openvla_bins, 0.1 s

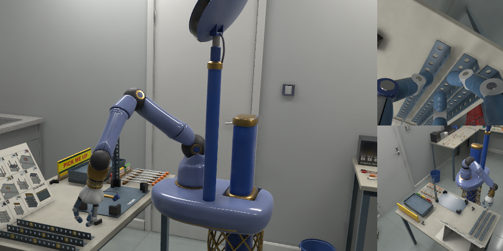R -385 356 1498, -28 92 28, -35 18 -92, 22, tips 0 -19 147, 17 9 146, -17 10 147. Base. Camera 738, 3 -98 -20

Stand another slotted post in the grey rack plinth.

127 136 129 128 124 127 40 128 128 128 128 128 128 128 128 128 128 128 128
